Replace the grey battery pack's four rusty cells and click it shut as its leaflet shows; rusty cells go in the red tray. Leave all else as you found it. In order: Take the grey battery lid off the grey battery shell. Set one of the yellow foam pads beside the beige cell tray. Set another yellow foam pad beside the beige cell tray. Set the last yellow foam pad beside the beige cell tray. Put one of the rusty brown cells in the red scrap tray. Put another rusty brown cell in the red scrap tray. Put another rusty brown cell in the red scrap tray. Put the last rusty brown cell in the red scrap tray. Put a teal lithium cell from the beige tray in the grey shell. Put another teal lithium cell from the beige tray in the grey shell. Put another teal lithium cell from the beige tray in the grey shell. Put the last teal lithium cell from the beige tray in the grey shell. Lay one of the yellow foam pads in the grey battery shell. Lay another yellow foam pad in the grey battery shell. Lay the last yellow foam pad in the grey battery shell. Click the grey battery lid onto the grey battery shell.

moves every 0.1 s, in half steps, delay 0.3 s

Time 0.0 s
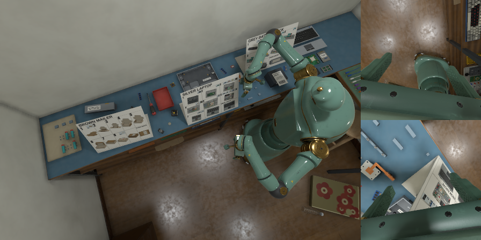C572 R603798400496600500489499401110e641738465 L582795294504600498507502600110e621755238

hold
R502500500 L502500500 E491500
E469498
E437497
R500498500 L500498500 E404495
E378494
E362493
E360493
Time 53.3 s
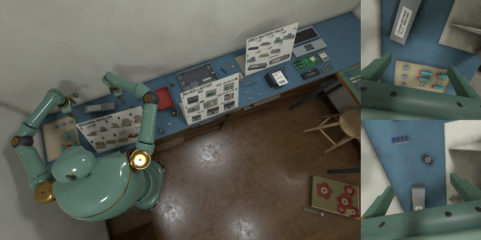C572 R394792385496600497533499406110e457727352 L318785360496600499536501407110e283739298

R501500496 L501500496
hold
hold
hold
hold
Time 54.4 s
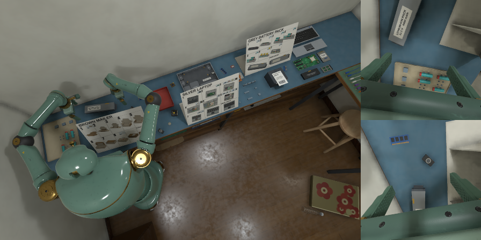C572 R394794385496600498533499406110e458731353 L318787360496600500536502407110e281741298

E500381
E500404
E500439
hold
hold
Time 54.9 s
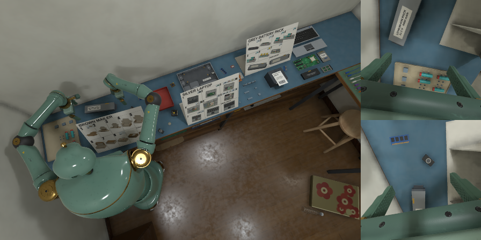C572 R394794385496600498533499406110e458731353 L318787360496600500536502407110e281741298

hold
hold
hold
hold
L506508507500502500500
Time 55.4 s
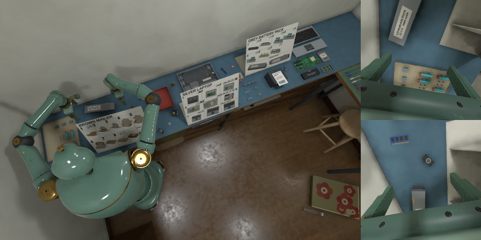C572 R394794385496600498533499406110e458731353 L318787360496600500536502407110e281741298

L513520516500504500493
L518530526500508500500
L521538534500510500493
L520540536500508500500
L520540536502508501495
L520540536502510501500
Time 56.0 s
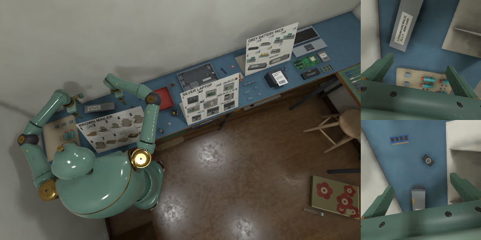C572 R394794385496600498533499406110e458731353 L322795366496600500530501405098e287746303

L520542536502510501495
L523544535502510501500
L525544536503510499495
L525544536503510499500
L523546535502508501500
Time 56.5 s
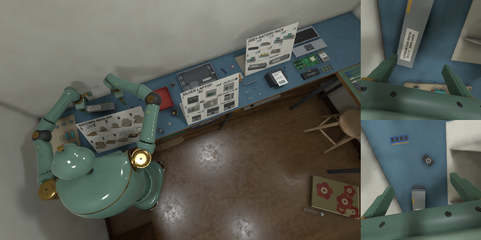C572 R394794385496600498533499406110e458731353 L327805376496600500522501403088e299754309

L518548526502506501500
L512546518502504501500
L505540509
L503530503502502501503
L500518500
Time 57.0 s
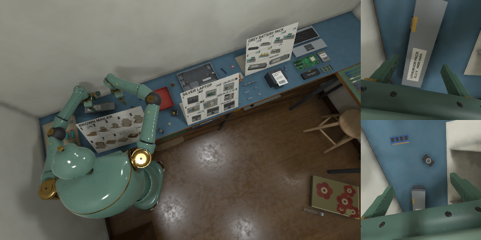C572 R394794385496600498533499406110e458731353 L333819384496600500516501401083e315761313

L500504500502500501495
hold
hold
hold
hold
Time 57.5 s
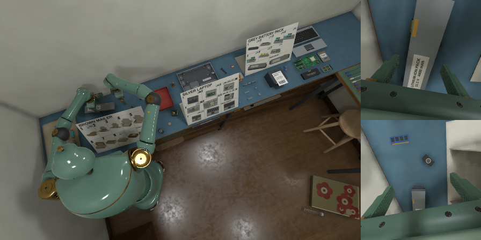C572 R394794385496600498533499406110e458731353 L333823384496600501515502401082e316763313

hold
hold
L499498497
hold
L501498498
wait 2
L501498498
R498504499e499512504 L501496498
R498514499e500524506 Le486504503
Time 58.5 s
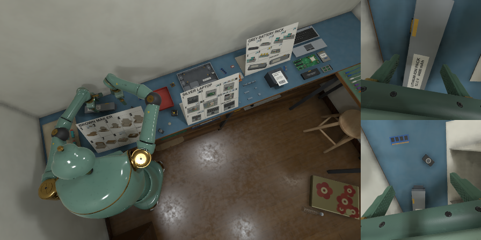C572 R394794385496600498533499406110e458731353 L333823384496600501515502401082e316763313

R500524500498500499500e501532509 Le479510505
R500530500e503540510 L500498500e476516506
R500532500e506546513 Le474518507
R501532498e506546511 Le475520509
R501532498e506546511 Le477520508
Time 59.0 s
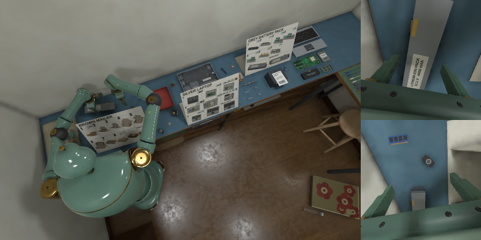C572 R394800385496600497533498406110e458738355 L333822384496600501515502401082e311765314

R501528498e505542510 L501500498e482518508
R501524498e505536510 Le484514507
R501516498e503530508
R501508498e502520505 L500500500
R501502498502500501500e504510501
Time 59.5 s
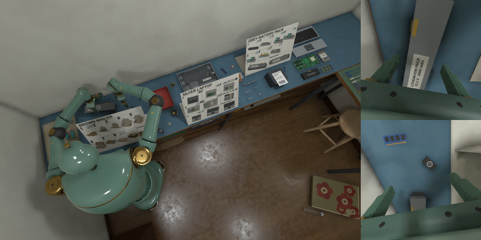C572 R394808385496600497533499406110e460750358 L333822384496600501515502401082e305770316

hold
hold
hold
hold
L501504498500500500503
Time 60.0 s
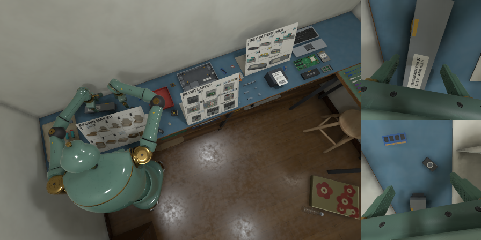C572 R394809385496600498533499406110e461753359 L333822384496600501515502401082e305771317

R501498498 L501512498500500500496
L501520498
L499526497
L499528497
L500524500500500500496
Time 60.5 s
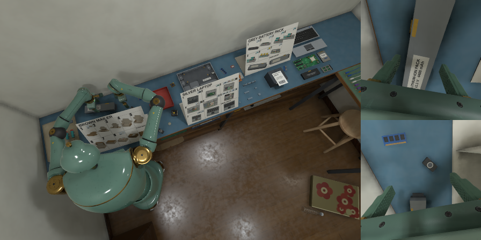C572 R394809385496600498533499406110e461753359 L333826384496600501515502401078e305773317

L500520500
L500514500
L500506500
hold
hold
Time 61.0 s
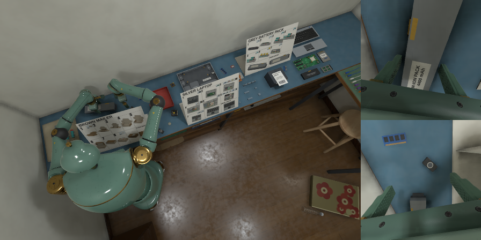C572 R394809385496600498533499406110e461753359 L333832384496600501515501401074e305776317

L500498500500500500460
L500498500500498500460
L501498498500500500460
L501500498500500500490
L501500498500500500490
L500500500500500500490
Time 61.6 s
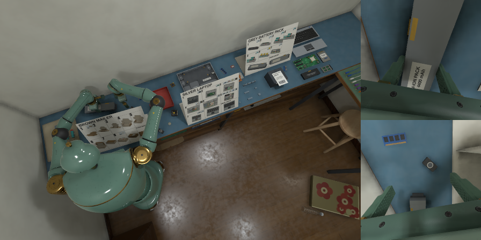C572 R394809385496600498533499406110e461753359 L333832384496600501515501401059e306776317

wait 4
L500496500
L500494500
L500492500
L501488498
L501488496
L501490498
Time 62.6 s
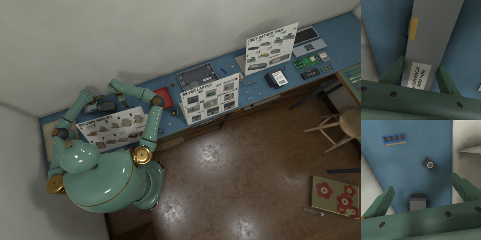C572 R394810385496600498533499406110e461753359 L333832384496600501515501401059e306776317

L501492498
L501490498
hold
hold
hold
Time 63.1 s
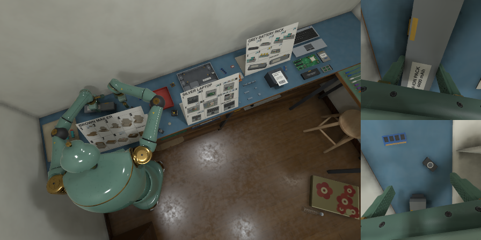C572 R394809385496600498533499406110e461753359 L333830384496600501515501401059e305775317

hold
Le497480501
Le497460501
L501496498e499454502
Le503454503
Le507454503
